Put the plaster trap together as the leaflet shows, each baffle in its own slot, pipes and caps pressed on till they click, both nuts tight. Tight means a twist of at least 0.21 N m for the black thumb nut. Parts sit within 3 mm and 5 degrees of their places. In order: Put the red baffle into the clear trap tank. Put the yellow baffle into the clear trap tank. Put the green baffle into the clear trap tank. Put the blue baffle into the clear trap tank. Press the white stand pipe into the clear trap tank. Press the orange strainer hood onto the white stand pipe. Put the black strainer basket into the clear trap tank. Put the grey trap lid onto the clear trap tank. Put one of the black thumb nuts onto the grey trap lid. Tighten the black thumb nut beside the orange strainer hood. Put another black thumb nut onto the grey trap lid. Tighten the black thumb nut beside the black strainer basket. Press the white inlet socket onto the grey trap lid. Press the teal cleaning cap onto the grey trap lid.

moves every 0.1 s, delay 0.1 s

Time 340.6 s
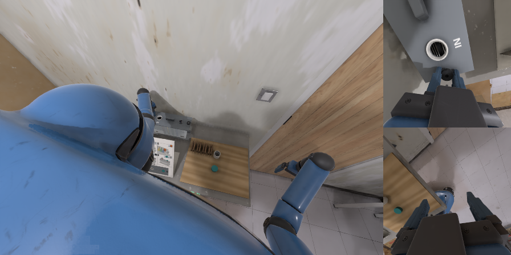C556 R629687291500600500578500437094e576649234 L422703413500600500431500428029e444625339 E538555

hold
L500500500500500500516
hold
hold
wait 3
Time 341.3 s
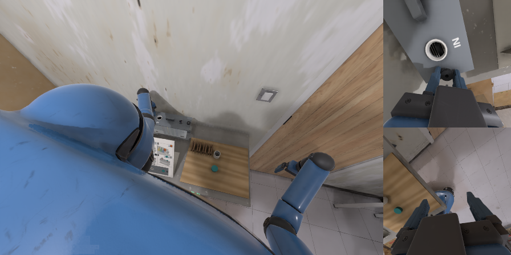C556 R629687291500600500578500437094e576649234 L422703413500600500430500428040e444625339 E538555

hold
hold
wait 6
L500499500500493500500
L500499500500481500500
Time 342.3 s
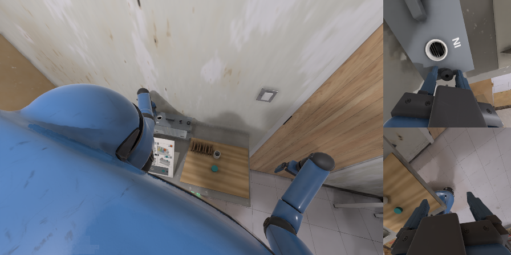C556 R629687291500600500578500437094e576649234 L422703413500600500430500428045e444625339 E538555

L500500500500473500500
L500500499500470500500
L500500499500470500500
L500500499500470500500
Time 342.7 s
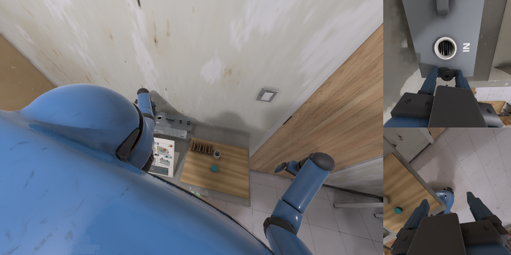C556 R629687291500600500578500437094e576649234 L422703413500600500461500408045e444625338 E538555

L500500500500470500500
L500499500500470500500
L500499500500470500500
L500500500500470500500
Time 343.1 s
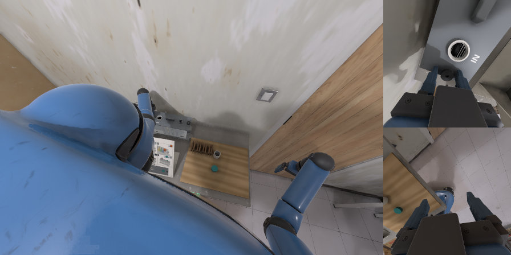C556 R629687291500600500578500437094e576649234 L422703413501600500512500401045e444626338 E538555

L500500500500470500500
L500500499500470500500
L500500499500471500500
L500500500500471500500
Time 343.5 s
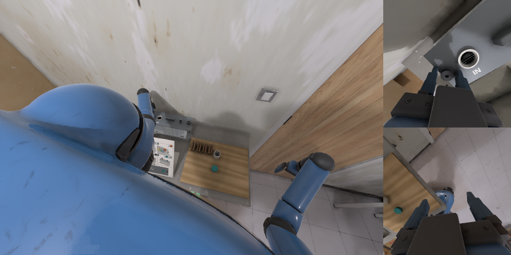C556 R629687291500600500578500437094e576649234 L422703413500600500551500414045e444626338 E538555

L500499500500470500500
L500499500500470500500
L500500500500470500500
L500500500500470500500
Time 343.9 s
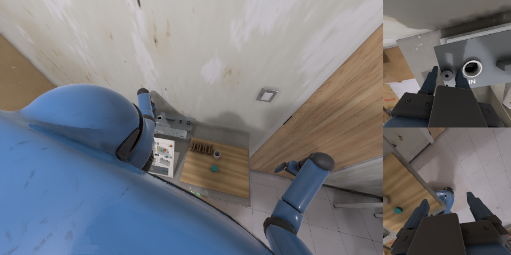C556 R629687291500600500578500437094e576649234 L422703413500600501584500446045e445627338 E538555

L500500500500470500500
L500500499500470500500
L500499499500470500500
L499499500500471500500
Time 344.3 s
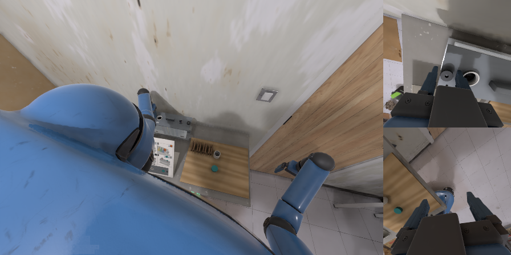C556 R629687291500600500578500437094e576649234 L422703413500600501599500489045e445627338 E538555

L499500500500471500500
L500500500500470500500
L500500500500470500500
L500499500500470500500
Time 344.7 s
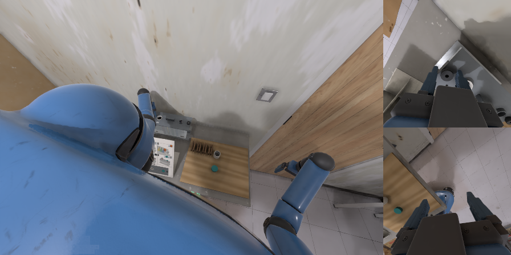C556 R629687291500600500578500437094e576649234 L421703413500600500594500535045e445627338 E538555

L500499499500470500500
L500500499500477500500
L500500499500490500500
hold
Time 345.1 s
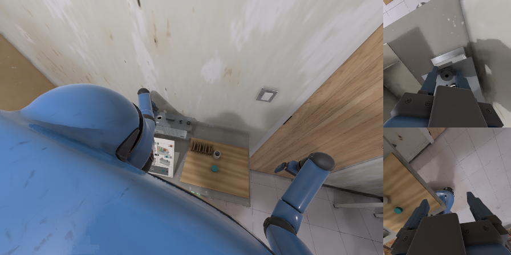C556 R629687291500600500578500437094e576649234 L422703412499600500571500570045e445626338 E538555

hold
L499500500
hold
hold
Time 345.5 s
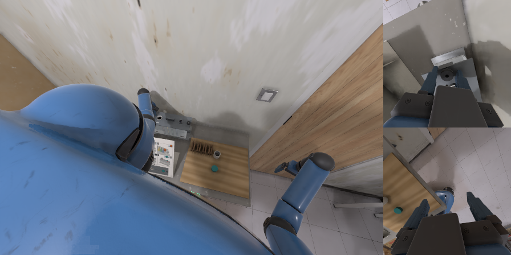C556 R629687291500600500578500437094e576649234 L421703412499600500570500571045e445626338 E538555

hold
L500499500500499500496
hold
hold
L500500500
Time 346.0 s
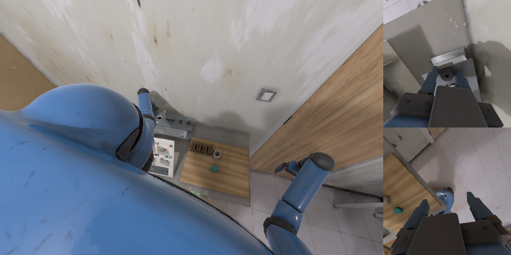C556 R629687291500600500578500437094e576649234 L421703413499600500569500572041e445626338 E538555

L500500500500501500496
hold
L500500500501500500496
hold
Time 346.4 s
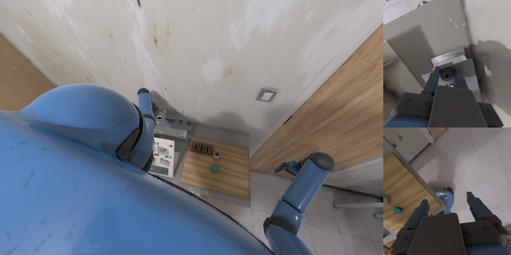C556 R629687291500600500578500437094e576649234 L421703413499600500570500571033e445626338 E538555

L500500499500500500496
hold
L500499499500500500496
hold
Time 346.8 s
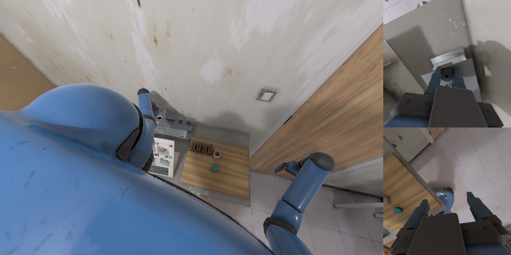C556 R629687291500600500578500437094e576649234 L421703413499600501570500571029e445627338 E538555

L500499500500500500496
L500499500500500500505
hold
hold
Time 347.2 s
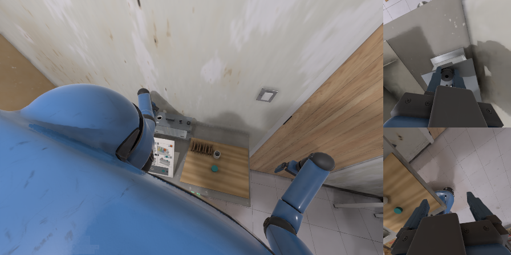C556 R629687291500600500578500437094e576649234 L421703413499600501570500571029e445627338 E538555

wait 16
L500499500500509500500
L500499500500524500500
L500499500500535500500
L500499500500538500500
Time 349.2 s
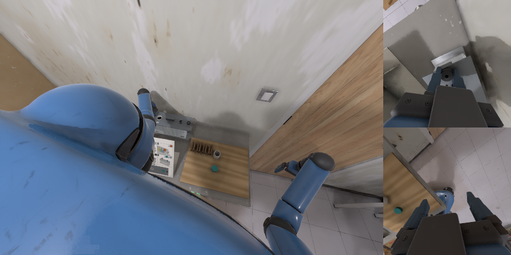C556 R629687291500600500578500437094e576649234 L421703413500600501585500552029e445627338 E538555

L500499500500539500500
L500499499500539500500
L500499499500538500500
L500499499499538500500
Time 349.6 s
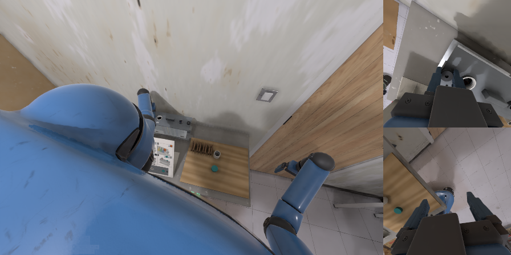C556 R629687291500600500578500437094e576649234 L422703413500600501600500495029e445627337 E538555

L500499499500539500500
L500499499500539500500
L500499499500538500500
L500499499500539500500
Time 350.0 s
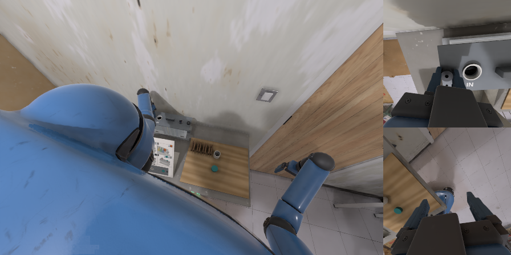C556 R629687291500600500578500437094e576649234 L422703413501600500584500446029e444626338 E538555

L500499499500539500500
L500499499500538500500
L500499499500538500500
L500499499500539500500
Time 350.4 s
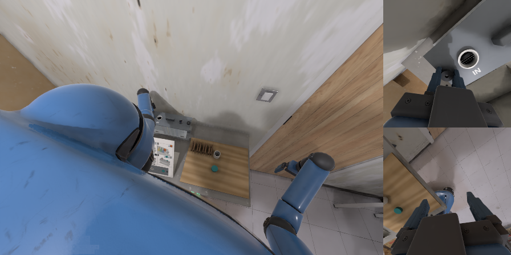C556 R629687291500600500578500437094e576649234 L422703413501600500539500408029e444626338 E538555

L500499499500539500500
L500499499500539500500
L500499499500539500500
L500499499500538500500
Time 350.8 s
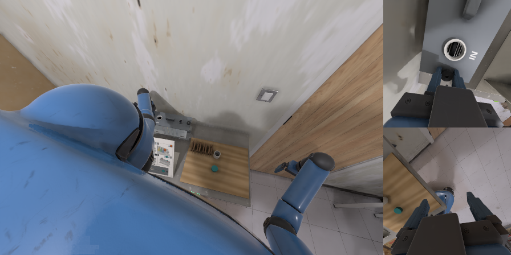C556 R629687291500600500578500437094e576649234 L422703413501600500480500402029e444626338 E538555

L500499499500538500500
L500499500500530500500
L500499500500514500500
hold
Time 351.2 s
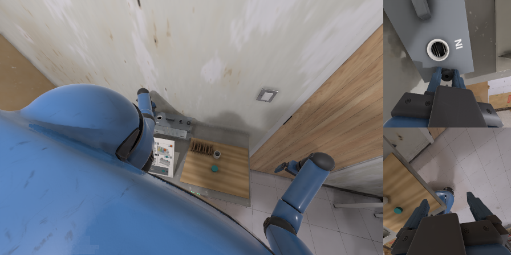C556 R629687291500600500578500437094e576649234 L422703413500600499431500428029e444625339 E538555

hold
L500499500500500500516
hold
hold
hold
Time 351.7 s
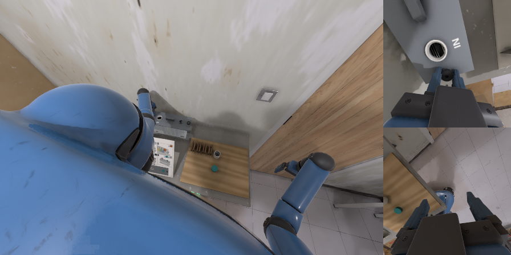C556 R629687291500600500578500437094e576649234 L422703413500600499430500428034e444625339 E538555

hold
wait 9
L500500499500500500496
hold
hold
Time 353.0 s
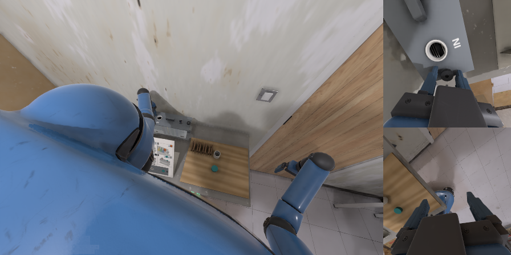C556 R629687291500600500578500437094e576649234 L422703413500600499430500428042e444625338 E538555

L500500500500500500496
hold
L500499500500500500496
hold
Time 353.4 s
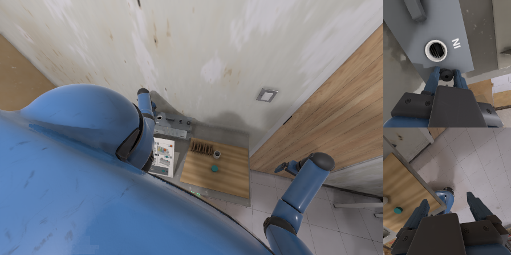C556 R629687291500600500578500437094e576649234 L422703413500600499430500428037e444625339 E538555

L500500500500500500496
hold
L500500500500500500496
hold
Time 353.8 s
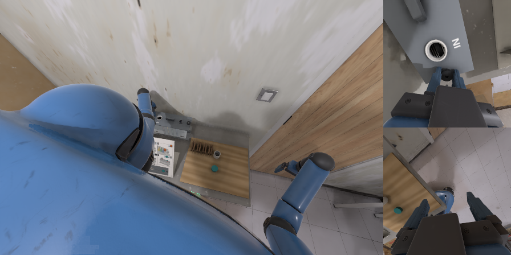C556 R629687291500600500578500437094e576649234 L422703413500600499430500428029e444625339 E538555

L500500500500500500496
L500500500500500500505
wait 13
L500500500500500500516
hold
hold
hold
hold
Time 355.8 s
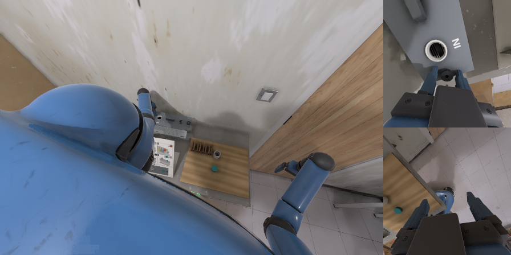C556 R629687291500600500578500437094e576649234 L422703413500600499430500428045e444625339 E538555

hold
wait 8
L500499500500493500500
L500499500500481500500
L500500500500473500500
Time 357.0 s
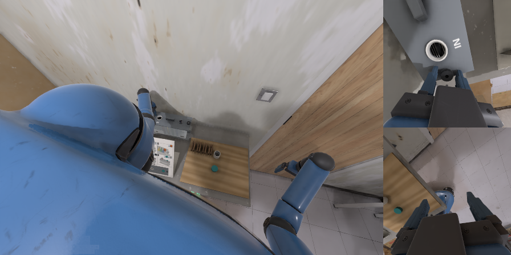C556 R629687291500600500578500437094e576649234 L422703413500600499433500425045e444625339 E538555

L500500499500470500500
L500500499500470500500
L500500499499470500500
L500500500499470500500
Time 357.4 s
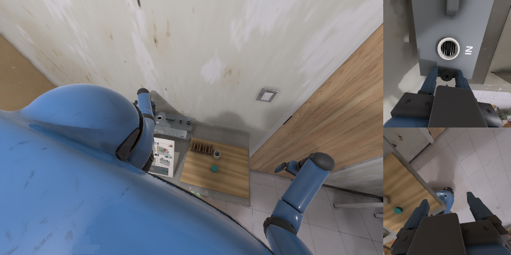C556 R629687291500600500578500437094e576649234 L422703413501600499477499403045e444625339 E538555

L500499500500470500500
L500499500500470501500
L500500500500470501500
L500500500500470500500
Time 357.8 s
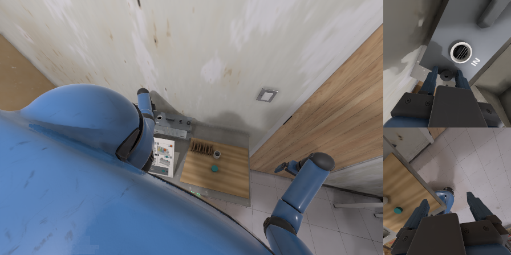C556 R629687291500600500578500437094e576649234 L422703413501600499518499402045e444626338 E538555

L500500499500470500500
L499499500500471500500
L500500500500471500500
L500500500500470500500
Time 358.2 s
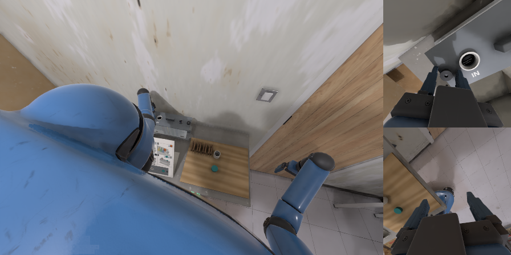C556 R629687291500600500578500437094e576649234 L422703413501600499560499420045e444626338 E538555

L500500499499470500500
L500499500500470500500
L500499500500470500500
L500500499500470500500
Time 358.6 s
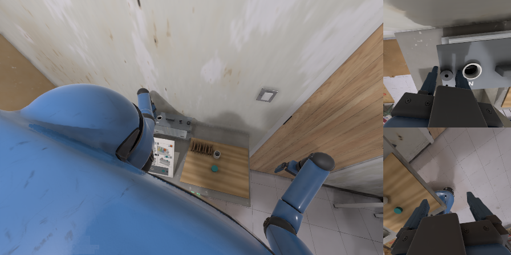C556 R629687291500600500578500437094e576649234 L422703413501600500590499456045e444626338 E538555

L500500500500470500500
L500500500500471500500
L500499500500471500500
L500500499499470500500
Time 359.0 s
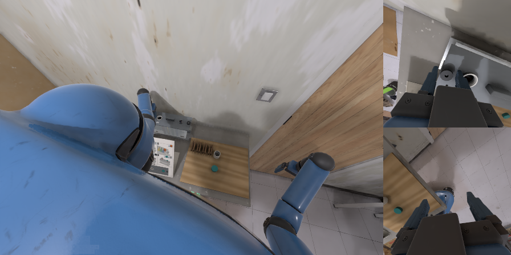C556 R629687291500600500578500437094e576649234 L422703413501600500600499506045e444626338 E538555

L500500499499470500500
L500499500500470500500
L500499500500470500500
L500500500500470500500
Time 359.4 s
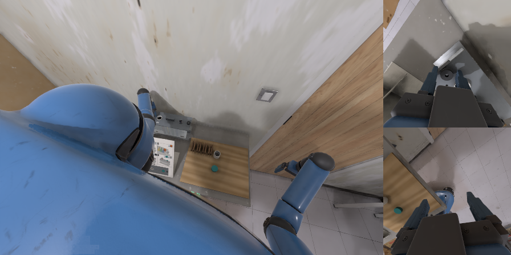C556 R629687291500600500578500437094e576649234 L422703412501600500586499551045e444626338 E538555

L500500500500477500500
L500500500500490500500
hold
hold
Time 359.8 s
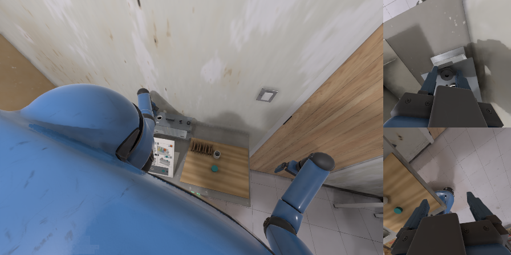C556 R629687291500600500578500437094e576649234 L422703412501600500570499572045e444626338 E538555

L500499499500500500500
hold
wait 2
L500500500500500500496
hold
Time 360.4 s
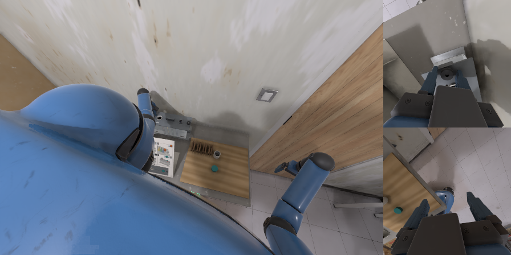C556 R629687291500600500578500437094e576649234 L422703412501600500570500572045e444626338 E538555

hold
L500499500500500500505
L500499500500500500505
L499500500500500500505
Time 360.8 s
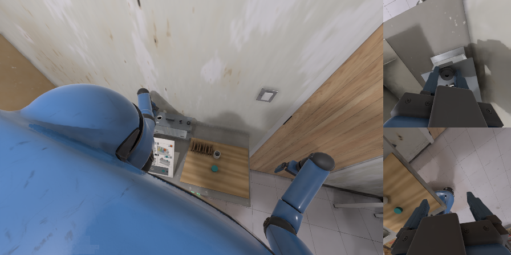C556 R629687291500600500578500437094e576649234 L422703412501600500570500572036e444626338 E538555

L499500499500500500505
L500500499500500500505
L500500500500500500505
L500500499500500500505
